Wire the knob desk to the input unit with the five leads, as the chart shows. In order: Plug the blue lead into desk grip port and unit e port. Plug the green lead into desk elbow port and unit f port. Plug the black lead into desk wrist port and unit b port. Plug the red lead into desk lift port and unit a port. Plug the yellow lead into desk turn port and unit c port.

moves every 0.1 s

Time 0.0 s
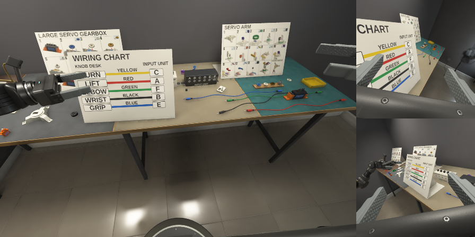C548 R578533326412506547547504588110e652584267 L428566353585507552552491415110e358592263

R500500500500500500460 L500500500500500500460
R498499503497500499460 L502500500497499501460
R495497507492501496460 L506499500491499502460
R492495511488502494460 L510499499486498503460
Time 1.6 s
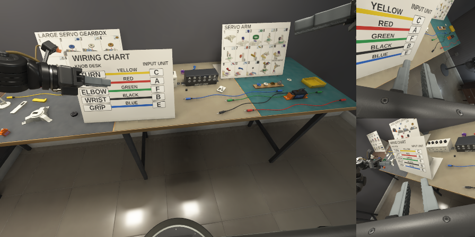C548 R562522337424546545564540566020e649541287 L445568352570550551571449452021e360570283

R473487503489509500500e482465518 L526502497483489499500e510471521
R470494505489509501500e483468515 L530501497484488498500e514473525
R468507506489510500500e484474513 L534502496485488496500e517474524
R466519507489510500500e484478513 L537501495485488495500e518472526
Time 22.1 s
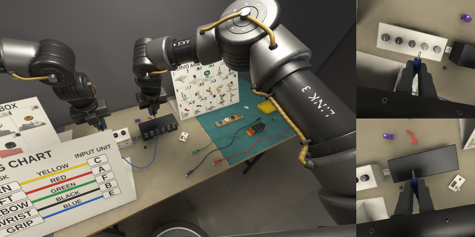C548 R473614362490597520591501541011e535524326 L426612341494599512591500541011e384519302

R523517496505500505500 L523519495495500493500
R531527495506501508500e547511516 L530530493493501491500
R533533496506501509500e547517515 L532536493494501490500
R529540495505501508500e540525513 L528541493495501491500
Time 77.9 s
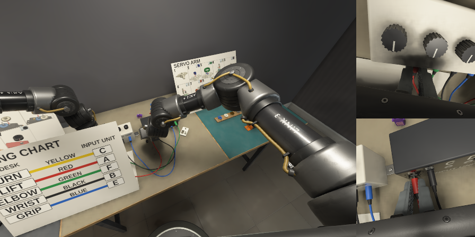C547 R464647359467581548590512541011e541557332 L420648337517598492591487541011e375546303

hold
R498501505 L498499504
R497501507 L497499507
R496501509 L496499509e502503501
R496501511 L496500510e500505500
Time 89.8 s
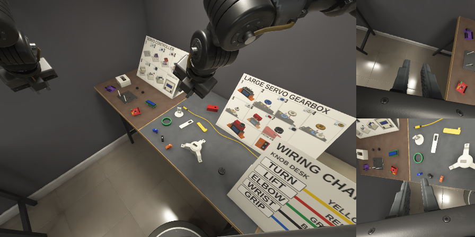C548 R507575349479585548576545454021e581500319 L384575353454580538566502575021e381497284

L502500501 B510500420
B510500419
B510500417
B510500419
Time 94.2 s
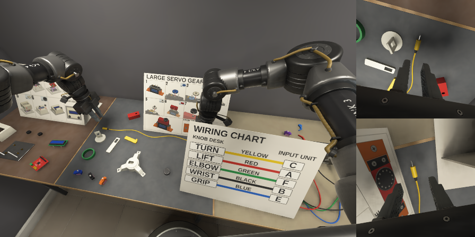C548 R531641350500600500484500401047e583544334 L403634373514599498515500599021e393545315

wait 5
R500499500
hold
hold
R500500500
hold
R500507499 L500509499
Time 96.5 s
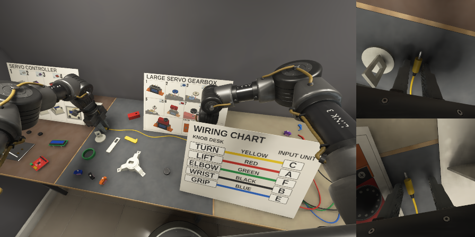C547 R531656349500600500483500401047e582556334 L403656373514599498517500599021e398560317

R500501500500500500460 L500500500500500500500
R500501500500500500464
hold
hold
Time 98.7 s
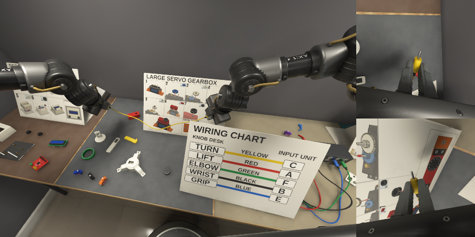C548 R536617364485587547535549420010e602531326 L416618379494581558548452573011e378536303

R508457506512486492500 L516455485506506506500
R508452504510487490500e504465487 L517450480503505504500
R509449503509488489500e501461485 L519447478501505503500
R510448504507488488500e502462483 L520447479498505501500
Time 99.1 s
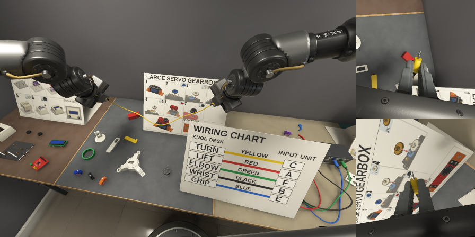C548 R540598365487582556556553436010e604518321 L424598372494578562556451567011e378523300

R514450507505488487500e504468482 L522448482496505500500
R518451511504488486500e508470480 L525450486495506500500
R522457517503488486500 L527456493497506501500
R525465521502488487500 L527464501498506501500
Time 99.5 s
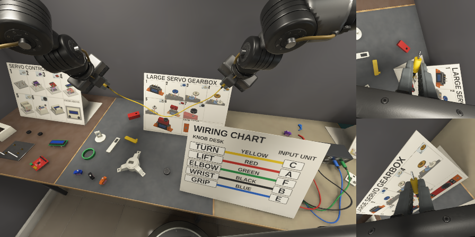C547 R546580370492581559573545448010e608506314 L432580367498580559561454564011e383509296

R524477522502490489500 L522478508500505501500
R521486521502491492500 L518487512501504500500e515491505
R516493517501494494500 L512495511501503500500
R511496513501496496500 L509497509502502501500
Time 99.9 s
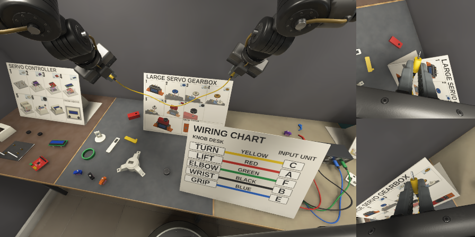C548 R555573378495580559584535459010e612505310 L440573371501580560565454560011e389505298

R505498507 L504498505
R502499502
R500499499500500500500
hold
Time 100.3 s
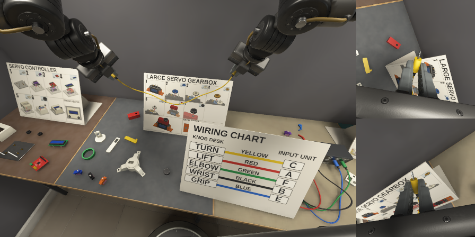C548 R556573380495580560585534460010e612506310 L441573372501579561566454559011e390505299

hold
R500500500
B500500499
B500500493
B500500481
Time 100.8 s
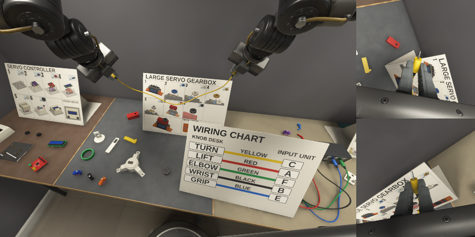C548 R556573380496580560585534460010e612506311 L441573372501579561566454559011e390505298

L502500500 B500500467
R503500500 B500500454
L504499500 B500500444
R503500499 L503499500 B500500434
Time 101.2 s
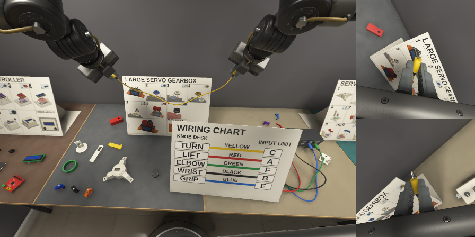C548 R556573380496580560585534460010e610506313 L441573372501579561566454559011e389505296

B500500429
L500499500500501500500 B500500424
R501500499 B500500423
B500500424
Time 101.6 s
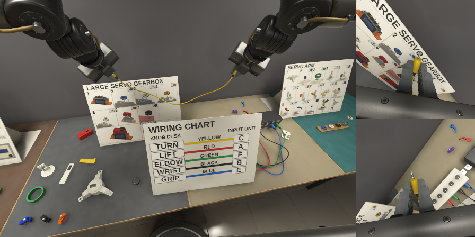C548 R557573379495580560585534460010e610506313 L442573373501580561566454559011e388505296

L501500499 B500500428
B500500436
R498499499 L499500499 B500500444
B500500455
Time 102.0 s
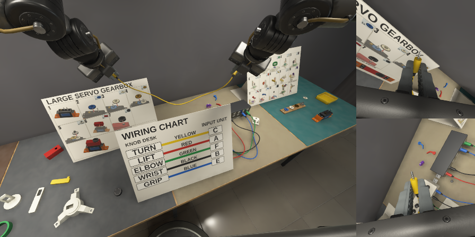C548 R557573379495580560585535460010e613506310 L442573373501580561566454559011e390505299

R497499500 L497500499 B500500467
B500500481
hold
R497500500 L497500499
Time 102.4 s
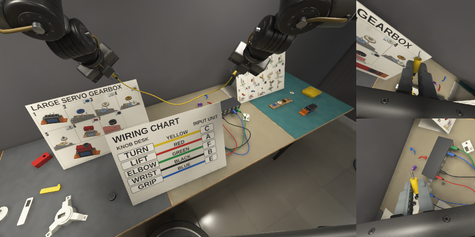C548 R556573379495580560585534460010e613506310 L441573372501580561566454559011e390505299

hold
R499499500 L499500500500499500500
hold
hold
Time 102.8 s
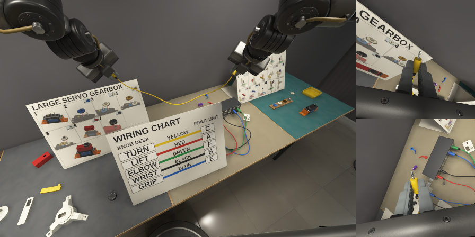C548 R556573380495580560585534460010e612506310 L441573373501579561566454559011e390505299

hold
hold
hold
R506496504499496497500 L509496502499502501500
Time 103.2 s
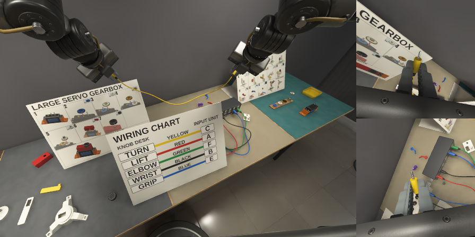C548 R556573380495580560585534460010e613506310 L441573372501580561566454560011e390505299

R514494508499492493500 L519493506499503501500
R522498510500490489500 L526495520501505501500
R527506508503489487500 L526501533504506500500
R528514505505489486500 L523509544506507498500
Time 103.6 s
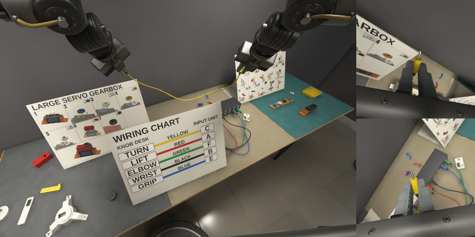C548 R565573383499580561594520474010e615506309 L451572382504578562571454554011e397505304

R527521501506489485500 L520516548506507497500e515522520
R525529499504488485500 L521524546504508497500
R522534498501488486500 L525529538502508498500
R518537498496487488500e508516502 L531534521497508499500
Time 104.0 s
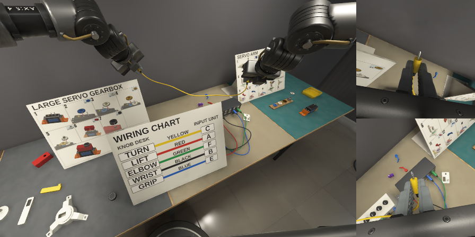C548 R575585383505577564600501491010e621513308 L460582399514576563574450544011e405515313

R513536500492487490500e503513505 L535536503493507500500
R506533501488487493500e498512508 L537535486489507501500
R501530501485488496500e493511511 L536532476486507502500
R499528502484489497500 L534530470485507502500
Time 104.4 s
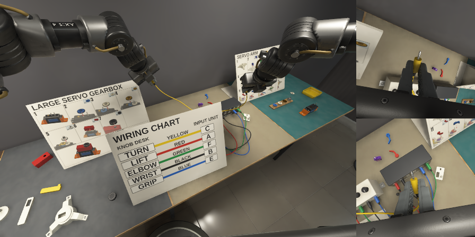C548 R577599384502587550599492510010e621518311 L475596393518586549579458544011e416522319

R498527503484490498500e488514515 L534529466484506502500
R497527503484490499500e487519517 L533529463484506502500
R496527503483490500500 L533529461483506502500
R495527503483490501500 L532530459483506502500
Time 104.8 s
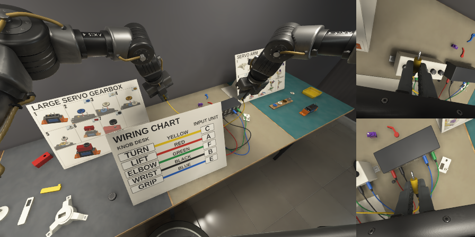C548 R576609385498595531597494523010e615524318 L487607380519594529584469545011e427526322

R494527503484490502500 L531530459484505502500
R494529503485491503500 L529533460484505502500
R494532503486491503500 L528535462485505501500
R495537503488492503500 L525540466486505501500
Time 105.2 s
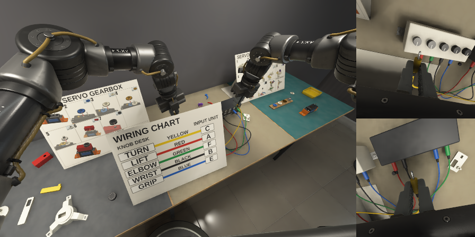C548 R573623386491599506592506538010e603532326 L500622362518598504588482544011e439534324

R496542503490493502500e468536518 L521544471488504501500
R498543502492496501500e475538515 L515545479492503500500
R498542500495497501500 L509543487495502500500
R500535500 L504535494
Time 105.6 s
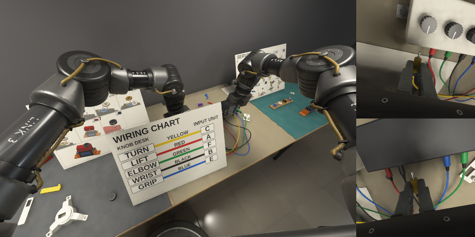C548 R572638387489599496590512542010e593546332 L506638355517598493590488543011e447546325

R500528499 L502528497
R500520500 L501521498
R500515499500500500500 L500515499
R500508500 L499508501
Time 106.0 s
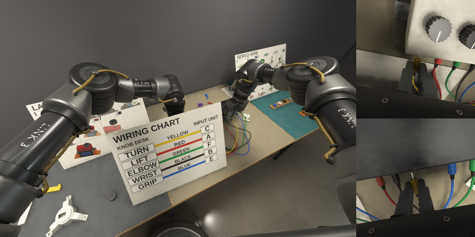C548 R572648387489599495590512543010e590553333 L506648354517598493590488542011e449553325

hold
hold
R500499500
hold
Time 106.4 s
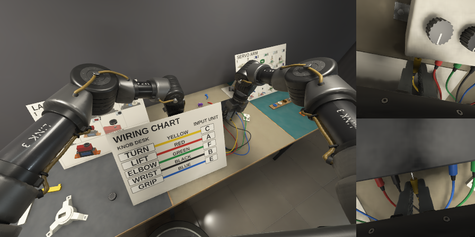C548 R572649387489599495590512543010e590554333 L506648354517598493590488542011e450554325

hold
hold
R499499502 L499500501
R498499504 L498500503
R498499505 L497500505
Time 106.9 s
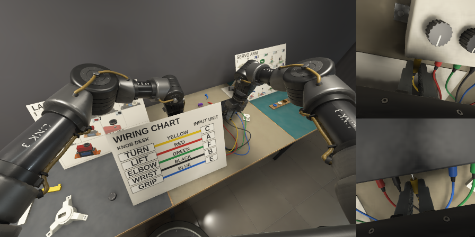C548 R572648387489599495590512543010e589554333 L506648355517598493590488542011e450554325

R497500505 L497500505
R497500506 L497500505
R497500506e487509503 L497499505
R498500504 L497500505e502497500
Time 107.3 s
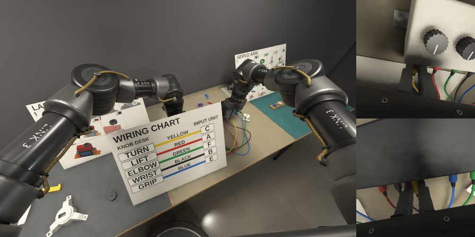C547 R571649390489599495590512543010e584556334 L505648357517598492590488542011e450554325

hold
hold
hold
R498499505 L498500505
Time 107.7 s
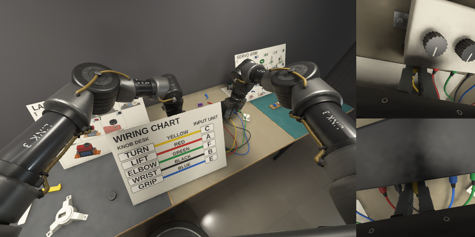C547 R571649390489599495590512543010e583557334 L505648357517598492590488542011e450553325

R497499507 L496500508
R496499509 L496500509
R496499509 L495500509
R495500510 L495500511
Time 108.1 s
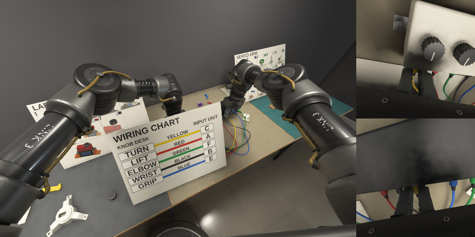C547 R570649392489599494590512543010e578559336 L504648359517598491590488542011e451554325

R495499512 L494500513
R495499512 L494500513
R496500510
R499500504 L497500506
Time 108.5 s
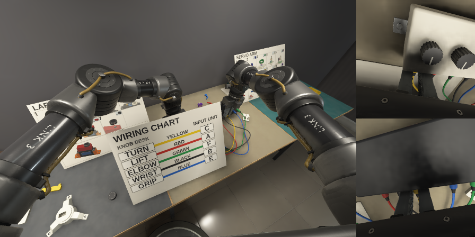C547 R569649393490599494590512543010e574561336 L503648360517598491590488542011e452554326

R500500500 L499500502
R501500498 L500500500
R501499497 L500500498
R501499497 L500500498
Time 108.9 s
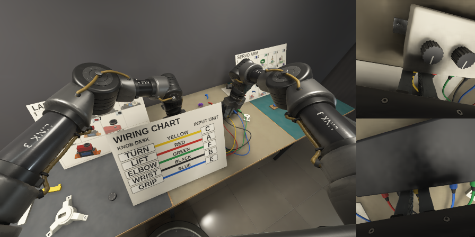C548 R570649392489599495590512543010e580558334 L504648358517598493590488542011e451553324

hold
R501499497 L500500498
hold
hold
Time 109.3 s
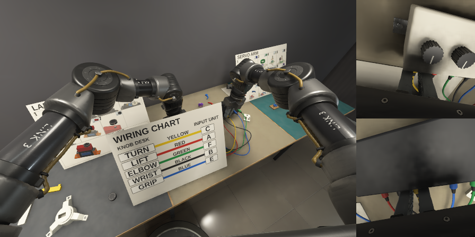C548 R570649391489599496590512543010e581558334 L504648358517598493590488542011e451553324

R501499497499500500510 L501500498499500500510
hold
hold
L501500498
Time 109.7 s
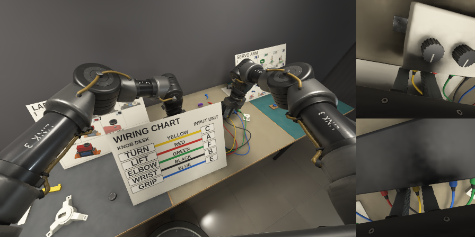C548 R570648391489599495590512543020e581558334 L504648358517598492590488542021e451554325

L499499500
R499500500
R499494500 L499494500
R500484498 L501484498501500500500
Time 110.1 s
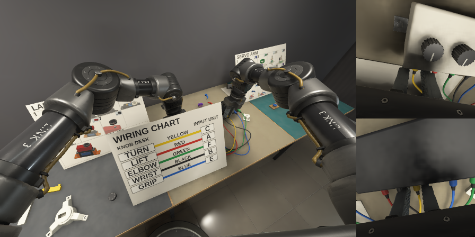C548 R570647391489599495590512543020e581557334 L504647358517598492590488543021e451553324

R502470496502501500500 L501470499502500500500
R502457495504501500500 L500458500503500500500
R503449495507501500500 L496451504505500501500
R502446495511501501500 L494449509508501502500
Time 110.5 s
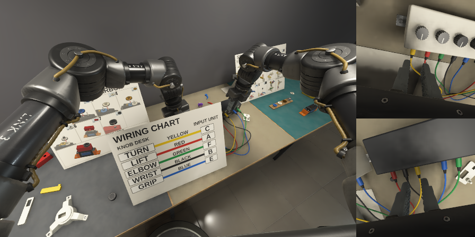C548 R571633390489599500590509542020e593545331 L504633359516599497590486542021e446542325

R502448496515502500500 L490449514512501503500
R501452498517502500500 L490451514515501503500e488459493
R501455498518503500520 L490450512517501503520e486457490
R500455497518503499500 L490448508518502504500
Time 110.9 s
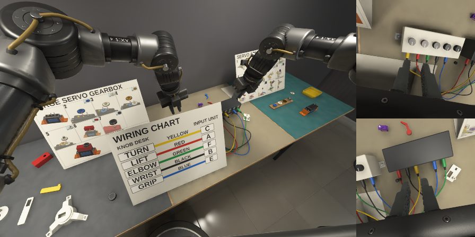C548 R572610389490596527592498540023e612533322 L499609365512597519591482537021e441525322

R501456496517503498500 L493445501518503504500
R501456495515503498500 L496445493518503503500
R501459495513503498500 L500449486517502503500
R501464495511502498500 L502457481515502503500
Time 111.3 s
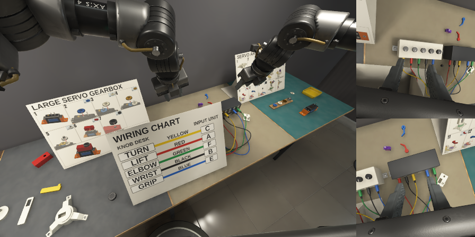C548 R573592387494588547593487535040e621525314 L498588361508590543593478528041e437509316

R501470495508502498500 L505467480512502502500
R502478496506502499500 L505476482508501502500
R500484497504501499500 L504484485506500502500
R500489498502500499500 L504489488504501501500
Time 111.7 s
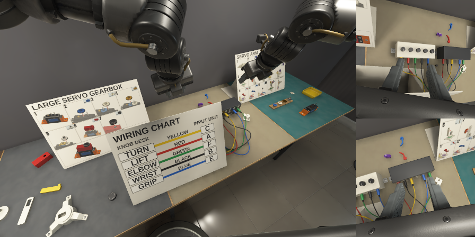C548 R573583385497584554593483532040e623521311 L500578354507584553594477524041e439499310

R500492499501500499500 L502493491503501500500e504490493
L501496496501500500500
hold
hold
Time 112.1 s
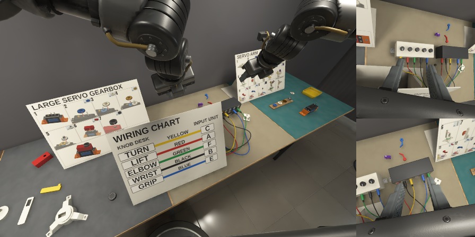C548 R573582385497584555593482532040e623520310 L501577353507584554594477523041e440497308

hold
hold
hold
L499500499
hold
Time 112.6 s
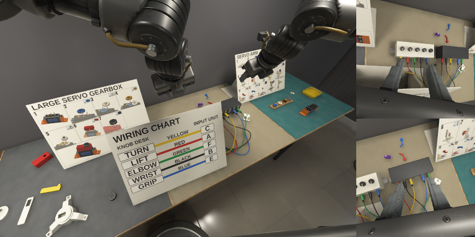C548 R573582385497584555593482532040e623520310 L501577353507584554594477523041e440497308

hold
hold
hold
hold
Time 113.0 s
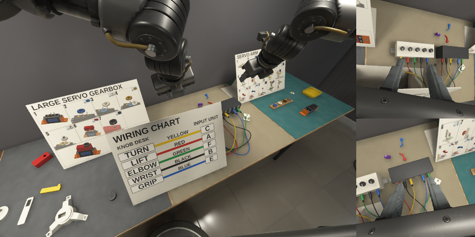C548 R573582385497584555593482532040e623520310 L500577352507584554594477523041e440497308

hold
hold
hold
hold
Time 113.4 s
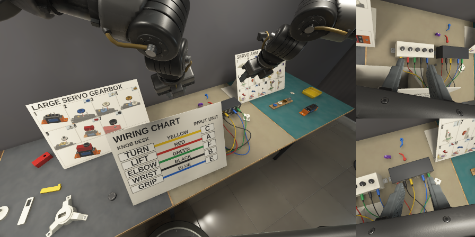C548 R573582385497584555593482532040e623520310 L501577352507584554594477523041e440497308

done
